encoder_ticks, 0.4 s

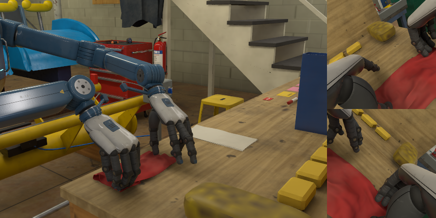R joints 28 70 -38 119 35 -81 76, 656 -487 882, 0 1 -100, 83 -56 0, 35, tips 22 25 177, 30 82 178, 6 82 178, -18 83 173, -40 86 155. L joints 75 -6 -85 55 79 -48 6, 789 -332 891, -11 -10 -99, -57 82 -3, 122, tips 23 -38 177, 33 -164 170, 6 -197 162, -18 -80 173, -40 -147 146. Torso joints 380. Camera 681 -1382 1345, 10 96 -28, 99 -11 -1
2369,2839,1618,3399,2444,1122,2914,35,22,25,177,30,82,178,6,82,178,-18,83,173,-40,86,155,2905,1981,1081,2677,2941,1506,2120,122,23,-38,177,33,-164,170,6,-197,162,-18,-80,173,-40,-147,146,380

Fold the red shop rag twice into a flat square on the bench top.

2367,2838,1616,3397,2445,1123,2913,36,22,26,176,30,83,178,6,83,178,-18,83,173,-40,86,155,2897,1977,1080,2669,2938,1511,2115,122,23,-38,177,33,-169,167,6,-198,162,-18,-80,173,-39,-147,146,380
